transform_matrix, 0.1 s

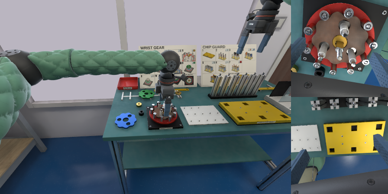R 613 -643 299, 0 0 -100, 0 -100 0, 110. L 577 -217 76, 0 0 -100, -99 17 0, 110. Base. Camera 146 -26 424, 82 -19 -54, -23 -97 0
right matrix: 1.000 0.000 -0.002 0.613 0.000 -1.000 0.001 -0.643 -0.002 -0.001 -1.000 0.299; gripper: 0.110
left matrix: -0.171 -0.985 0.003 0.577 -0.985 0.171 0.005 -0.217 -0.005 -0.003 -1.000 0.076; gripper: 0.110
base: 0.000 0.000 0.000

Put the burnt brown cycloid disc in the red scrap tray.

right matrix: 1.000 0.000 -0.002 0.613 0.000 -1.000 0.001 -0.643 -0.002 -0.001 -1.000 0.298
left matrix: -0.171 -0.985 0.003 0.577 -0.985 0.171 0.005 -0.217 -0.006 -0.002 -1.000 0.073
